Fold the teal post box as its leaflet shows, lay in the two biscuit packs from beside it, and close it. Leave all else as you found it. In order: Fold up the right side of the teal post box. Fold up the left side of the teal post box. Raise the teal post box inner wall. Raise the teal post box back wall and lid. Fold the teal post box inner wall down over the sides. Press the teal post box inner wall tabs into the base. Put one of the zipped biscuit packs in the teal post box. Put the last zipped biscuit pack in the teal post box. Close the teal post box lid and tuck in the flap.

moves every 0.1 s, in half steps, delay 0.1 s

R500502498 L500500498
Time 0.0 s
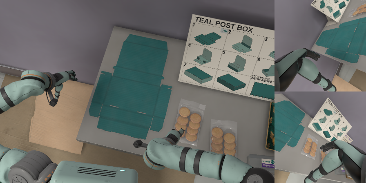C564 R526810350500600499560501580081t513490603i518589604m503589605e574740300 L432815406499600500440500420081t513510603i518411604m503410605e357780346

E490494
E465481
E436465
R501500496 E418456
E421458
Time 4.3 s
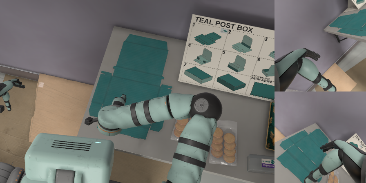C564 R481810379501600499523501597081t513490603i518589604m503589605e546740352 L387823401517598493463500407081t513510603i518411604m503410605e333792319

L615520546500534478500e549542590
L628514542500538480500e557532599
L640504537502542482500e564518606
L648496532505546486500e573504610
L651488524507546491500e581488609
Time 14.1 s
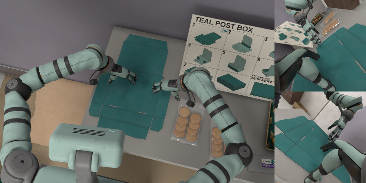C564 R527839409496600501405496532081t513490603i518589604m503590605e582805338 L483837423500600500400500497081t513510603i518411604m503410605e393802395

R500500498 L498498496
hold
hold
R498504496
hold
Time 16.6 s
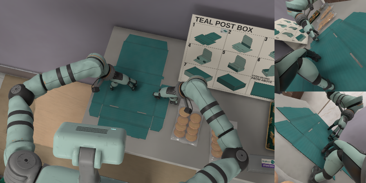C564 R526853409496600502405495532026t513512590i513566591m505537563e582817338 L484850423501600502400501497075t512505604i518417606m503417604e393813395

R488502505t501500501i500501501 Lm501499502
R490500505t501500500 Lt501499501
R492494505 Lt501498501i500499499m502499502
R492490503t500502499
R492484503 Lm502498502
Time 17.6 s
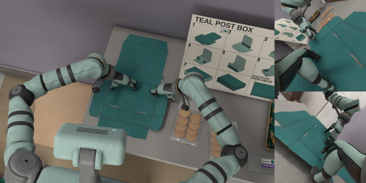C564 R523847410496600502406496532028t514510592i513566592m505537562e580814341 L484850423501600502400501496076t512506604i518416605m503418604e393814395

R518504496503498508500t499506498 Lm502497503
R534522495505500514500t499505498 Li500501500
R524536496505500516500t500501500
R502536500503500514500t500498501 L498530498
R484522505t500497501
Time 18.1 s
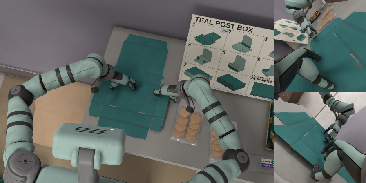C564 R526849409488599506406487531023t513516589i513566592m505537562e582818337 L484850423502600502400502496075t513504605i518417606m504416606e393814395

R472506507500500502500
R467494507
R471488509 Lm502498501
R478484506
R482478504
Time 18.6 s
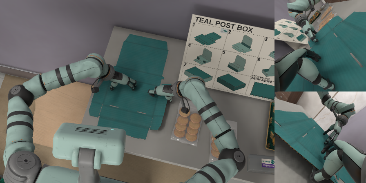C564 R520850411485599506406483531026t513512591i513566592m505537562e580820339 L484850423502600502400502496075t513504605i518417605m504417606e393814395

R484474505
R479476508
R469486509
R465498509 Lm501497501
R467508509t500502499
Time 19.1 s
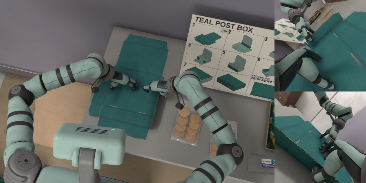C564 R514844413485599506406483531026t513512591i513566592m505537562e578818343 L484850423502600502400502496075t513505604i518417605m504417605e393814395

R472514507
R478514504
R486512503
hold
R503504490
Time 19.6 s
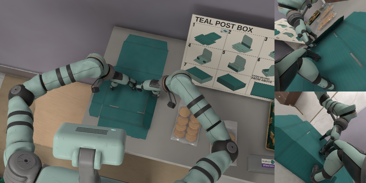C564 R508846414485599506406484531026t513513590i513566592m505537562e574819346 L484850423501600502400501496075t513505604i518417605m503417605e393814395

R517498468
R527496441t500501500
R522502414 Lt500497500
R511510399
R497512400t501500500
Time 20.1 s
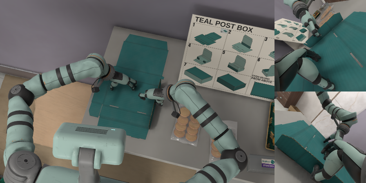C564 R511845401485599507407483532025t513514590i513566592m505537562e583818336 L484850423501600502400501496075t513505604i518417605m504417605e393814395

R477512422t501499501 Lm501498502
R450508464
R440504502t500499500
R450502525 Lt501496501
R467502537
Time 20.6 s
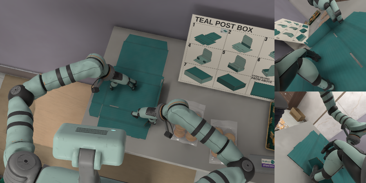C564 R502846386485599507406483531026t514513591i513566592m505537562e585819331 L484850423502600502400502496076t513505604i518417605m503416605e393814395

R484502546
R497502549
R506502548
R512504537 Lt500496501
R512502523
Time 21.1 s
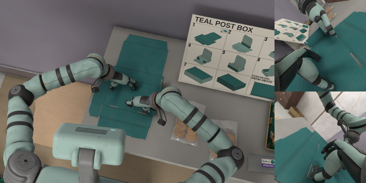C564 R499846398485599506406484531026t514513590i513566592m505537562e579820341 L484850423501600502400502497075t513505604i518417605m503416605e393814395

R502496502
R486484477t500501500 Lm501499502
R483464467 L498518498
R492438475 L496494500
R502438496500502498500 L486472503498504502500t500497501
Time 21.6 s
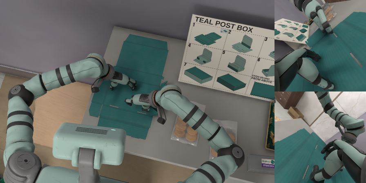C564 R498841397485599507407484531025t514513590i513566592m505537562e579817341 L484850423501600502400501497075t513504605i518417605m503416605e393814395

R510468521497506494500 L462456506500510500500t500501500m500501500
R514498545495508492500 L432460506500516498500t500503500m499501499
R516512565495512488500 L408476509499520494500t500503499m499501498
R519516579495516486500 L409492513497520494500
R522514584495516486500 L435498510498514496500
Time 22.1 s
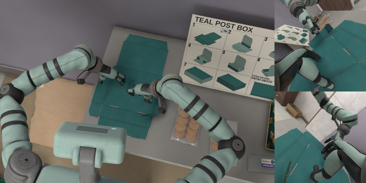C564 R501834405491600504408490538025t514513590i513566592m505537562e577809347 L470841425503600502400503508075t513504605i518417605m504416606e383809393

R523512574497514486500 L464498505500508500500
R517510551499510490500
R509506527499506494500
R505504510
hold
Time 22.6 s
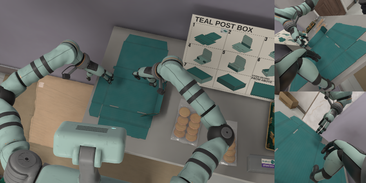C564 R506836422501600500412501548025t514513590i513566592m505537562e569806355 L461840427505600501401505515075t513504604i518417605m503417605e377809391

R500504498
hold
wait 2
R500504498 L498504498
hold
L500504498
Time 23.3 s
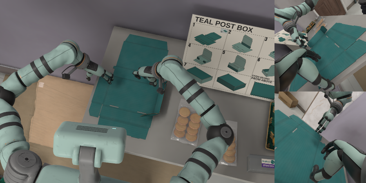C564 R506836423501600500412501548025t514513590i513566592m505537562e569806355 L461841427505600501401504515075t513504604i518417605m503417605e377809391

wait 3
Rt500497503i499505502m500501503
Rt500487510i500518505m499507517
Rt500474510i502533502m498535534
Rt500464500i504537496m498562528
Rt499467489i505526493m499562512
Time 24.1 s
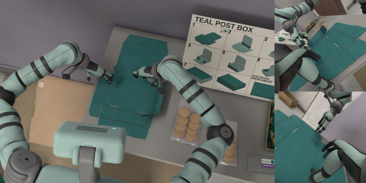C564 R506836423501600500412501548050t514501600i513584597m504544581e569806355 L461841427505600501401504515075t513504604i518417605m503417605e377809391

Rt498479488m501541497
Rt499491492m501520493
Rt500498497
hold
Ri500501500 Lt500501500i500499500m500504500
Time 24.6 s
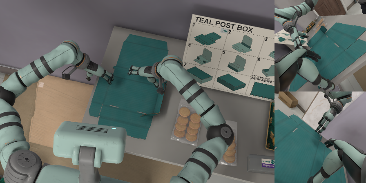C564 R506836423501600500412501548081t513469590i518609590m504609592e569806355 L461841427505600501401504515075t513504604i518417605m503417605e377809391

Lt500502500i498497500m500522495
Lt500504499i496496499m501541478
Lt500505499i496496499m502540463
Li498497499m500524467
Li498498499m500508479
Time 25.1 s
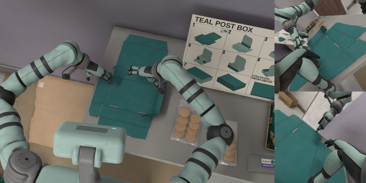C564 R506836423501600500412501548081t513469589i518610590m504610591e569806355 L461841427505600501401504515061t513508604i515413605m504455585e377809391

Lm501502491
hold
hold
Lm500500499
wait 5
R500514498t500502502i500495503m500498502 L500520498t500493501i500507501
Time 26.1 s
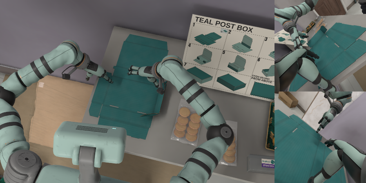C564 R506836423501600500412501548081t513469589i518610590m504610591e569806355 L461841427505600501401504515061t513511603i513411604m505464563e377809391

R500528498t500508507i500490508m500492507 L498538498t500490498i500513495
R500538498t500511509i500487509m500488509 L498544498t500487493i500516489
R500544498t500510508i500488509m500488509 L498538498t500487487i500513487
R500540498t500507504i500487508m500487508 L498524498t500489488i500509491
R500532498t500504502i500487506m500488505 L500510498t500494493i500503496
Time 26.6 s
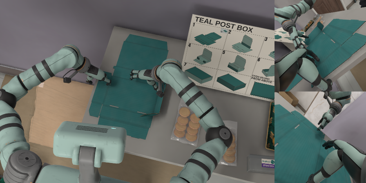C564 R506844423501600500412501548081t513478597i518598599m504600600e568811354 L460849427505600500401505515037t513496598i513429595m505464563e377814390

R500526498t500505502i500491504m500487503 L502514496t500496497i500502499
R500522498t500506503m500495501 L504522496t500499500i500502500
R500518498t500507504i500497501m500496501 L506522497t500494499i501508499m500500498
R502520498t500507503i500496500m500497501 L506516497t500498500i500501500m500500499
R502526498t500502500i500499500m500497501 L508508497m500500501
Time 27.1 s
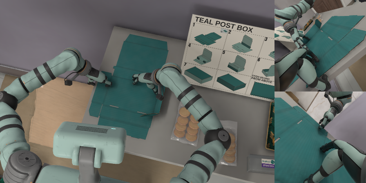C564 R506850423500600501412500548081t513487602i518586605m504586604e568814353 L461854427505600501401505515026t513488591i513436591m505464562e378816390

R502528498t500510502i500493501m500493501 L512508497t501501500i499496501m500500501
Rt501526504i499483503m500488502 L514506499
Rt502542502i499473502m501483501 L512504499i499497501
R504528500 L510500499t501499500
Rt502538500i500476500 L508494499
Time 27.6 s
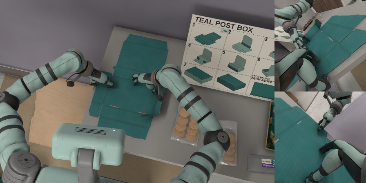C564 R505850423500600502412499548074t512494604i517580607m503582604e568815353 L463854426504600501401504515027t513488590i513435591m505464562e380817390

Rt502530500i500482499m500498500 L508488499
Rt501518501i500489500m500505501 L510482499t501497499i500501500
Rt501507501i500497500m500508501 L512480499
Rt501503500i501500500m500508501 L516478499
Rt501499500i501502500m500506500 L520476496t501495498
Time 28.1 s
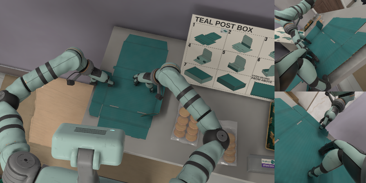C564 R505849423501600501412501548057t512505607i517575607m504574605e567814354 L464850426504600501401504515028t513489592i513434592m505464562e380815391

Rt501497499i501504499m500505500 L518478496498500498500t501495498
Rt501496499i500505499 L494494501497500492500t501494497
Rt501495499i500506499m500503500 L471512507499500488500t502495498
Rt500494499 L472528507499500486500t500499500
Rt500493499i500506499 L492538501497500484500t499502501
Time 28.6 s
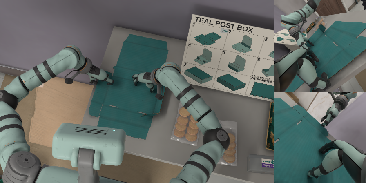C564 R505849423501600501412501548061t512504606i517576606m504580605e567814354 L462847426509600500402509515023t515485589i513434592m505464562e378815390

Rt501492499 L514528497
L528512495500500496500
Rm500503500 L534498495t499501500
Ri500501500 L535490493
L530484495
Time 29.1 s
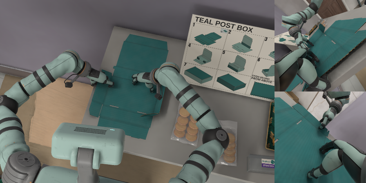C564 R505849423502600501412501548065t512502606i517581605m504578604e567814354 L465852426518598498403518514026t514487590i513434592m505464562e378820388

Rt501493499 L522480498
Ri500501500 L520476496t500499500
Rm500504501 L524474496t500499500
L530482495
L535494491
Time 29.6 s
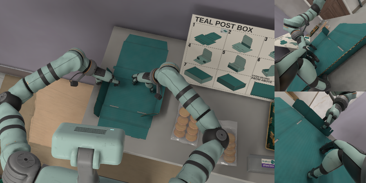C564 R505849423502600500412502548065t512502606i517582605m504579604e567814354 L471846424518598499403518514027t513488591i513434592m505464562e382818391

L537504490t500498499
L535512493
L526516496
L518514496t500498499
L510512497
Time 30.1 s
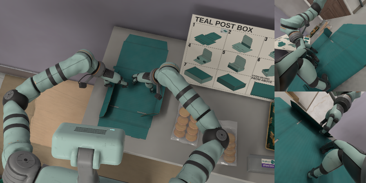C564 R505849423502600500412502548065t512502606i517582605m504579604e567814354 L479846422518598498403518514026t513487590i513434592m505464562e388818393

L504508496
L483502486
L459494470
L447496445
L447506423t501500500
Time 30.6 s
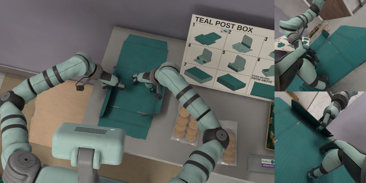C564 R505849423502600500412502548066t512502606i517582605m504579604e567814354 L475846418518598499403517514024t513486590i513434592m505464562e382818391

L456510412e431488466
L474508414498502502500t500501501
L514506436
L551504461
L559504486
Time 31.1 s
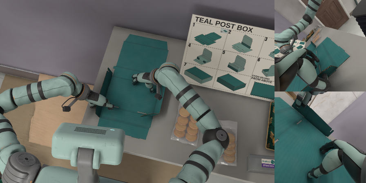C564 R505849423502600501412502548066t512502606i517582605m504579604e567814354 L467847397517598499403517515025t513486590i513434592m505464562e368816384

L553504509
L543504528
L534504539t500501500
L522504546
L510504545
